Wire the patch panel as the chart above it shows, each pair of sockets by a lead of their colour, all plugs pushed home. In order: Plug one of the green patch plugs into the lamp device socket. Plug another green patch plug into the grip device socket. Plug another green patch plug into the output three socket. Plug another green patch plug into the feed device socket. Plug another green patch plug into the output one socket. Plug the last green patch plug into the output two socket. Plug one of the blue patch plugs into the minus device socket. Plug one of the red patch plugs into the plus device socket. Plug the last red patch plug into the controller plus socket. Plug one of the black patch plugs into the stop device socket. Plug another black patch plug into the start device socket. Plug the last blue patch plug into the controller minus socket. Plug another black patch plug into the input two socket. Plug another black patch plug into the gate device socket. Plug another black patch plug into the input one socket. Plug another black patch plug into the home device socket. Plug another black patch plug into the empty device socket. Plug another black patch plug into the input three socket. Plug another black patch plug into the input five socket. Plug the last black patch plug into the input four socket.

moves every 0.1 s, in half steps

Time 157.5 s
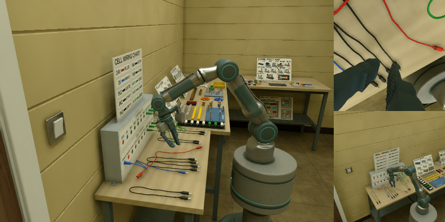C519 R519652552539592498575469558019e579551563

R549504539505432496500
R549504541505432497500
R548502540506432497500
R548502539504432499500
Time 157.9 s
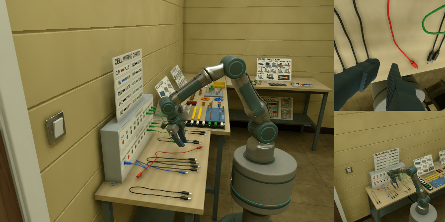C519 R530653561537591520537466586019e587546561

R549504540504432500500
R551506543506434500500
R554508544506434500500
R558510547504434501500
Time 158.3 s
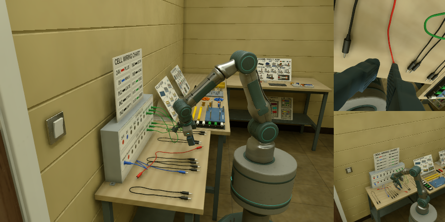C519 R540655570522590539491462592019e600540561

R560512552504436502500
R556518551504444502500
R538528540501464502500
R518534527502484501500
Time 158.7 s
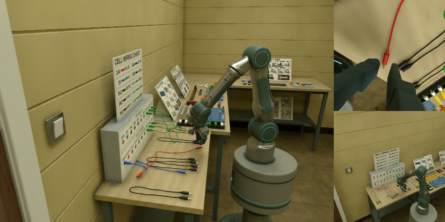C519 R551660580503589546457460581019e614535564

R505522513
R503506503500500500500
hold
hold
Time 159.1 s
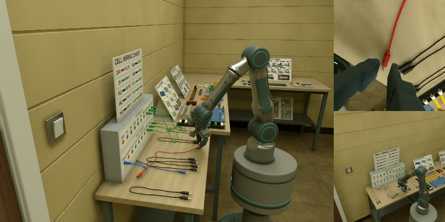C519 R552663582503589546455460580019e613536564

R496510509
R491520516
R491526516
R495524511
